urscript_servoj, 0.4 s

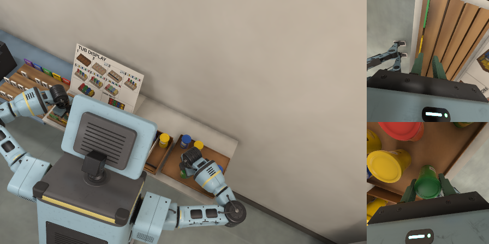R joints 106 76 -84 131 -94 90 -69, 371 -334 916, 0 -1 -100, -83 -56 1, 54. L joints 119 69 -93 113 -90 89 -56, 452 364 939, 1 0 -100, 99 -16 1, 24. Torso joints 413. Base. Camera -170 -263 2335, 50 2 -86, 28 -95 14
servoj([1.8579, 1.3233, -1.4598, 2.2883, -1.6379, 1.5658, -1.1975]) # right
rq_move(131) # right
servoj([2.0715, 1.2104, -1.6204, 1.9694, -1.5636, 1.5561, -0.9736]) # left
rq_move(199) # left
set_torso([0.413])
set_base([0.000, 0.000, 0.0000])

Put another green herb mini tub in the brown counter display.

servoj([2.0009, 1.2698, -1.4064, 2.2802, -1.4856, 1.6893, -1.1963]) # right
rq_move(145) # right
servoj([2.0666, 1.2090, -1.6234, 1.9663, -1.5658, 1.5518, -0.9751]) # left
set_torso([0.414])
set_base([0.000, 0.000, 0.0002])
